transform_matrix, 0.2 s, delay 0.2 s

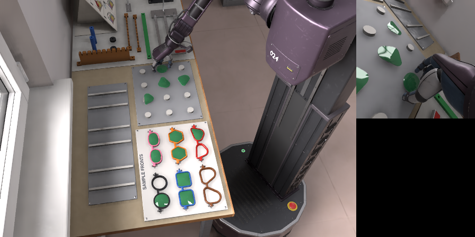R 238 -470 16, 2 0 -100, 98 -17 2, 36, tips 13 6 104, 13 72 105, 5 36 62, -9 34 55, -18 33 50. Base. Camera 761 428 1119, -32 -48 -82, -83 55 1
matrix: 0.175 0.984 0.019 0.238 0.985 -0.175 -0.004 -0.470 0.000 0.020 -1.000 0.016; gripper: 0.036; thumb: 0.013 0.006 0.104; index: 0.013 0.072 0.105; middle: 0.005 0.036 0.062; ring: -0.009 0.034 0.055; little: -0.018 0.033 0.050
base: 0.000 0.000 0.000

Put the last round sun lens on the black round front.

matrix: 0.175 0.984 0.019 0.238 0.985 -0.175 -0.003 -0.470 0.000 0.019 -1.000 0.016; gripper: 0.025; thumb: 0.013 0.013 0.105; index: 0.013 0.064 0.105; ring: -0.009 0.033 0.055
